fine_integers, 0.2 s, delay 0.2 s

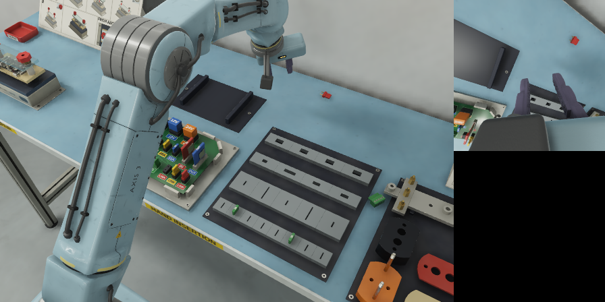R 701 19 120, 29 1 -96, 60 -78 18, 35. Camera 12 -327 703, 55 39 -74, 53 -84 -5
70119,1935,12050,28456,10080,4308,3491

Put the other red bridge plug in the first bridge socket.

78941,-4851,8942,30620,1677,6101,3491
